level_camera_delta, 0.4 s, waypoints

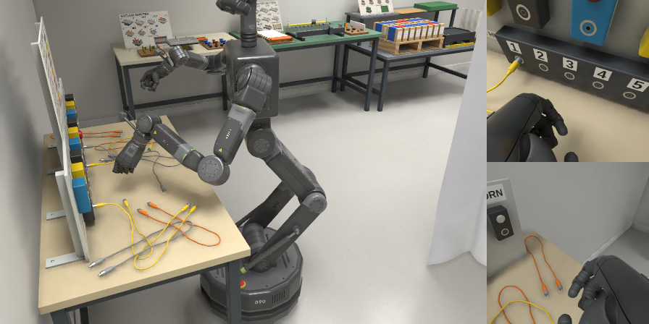R -458 645 1867, -37 83 -42, -75 0 66, 12, tips 17 28 106, 17 66 108, 6 44 74, -10 40 66, -21 39 60. L -473 790 1410, -33 82 46, 46 -29 84, 12, tips 17 -28 107, 17 -66 108, 6 -44 74, -10 -40 66, -21 -39 60. Base. Camera 880, -1 48 88, 100 2 0

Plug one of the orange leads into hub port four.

R501500501500500500501t500500500i500500500m500500500r500500499l500500500 L501499501500500500501t500500500i500500500m500500500r500499499l500500500 B488474366
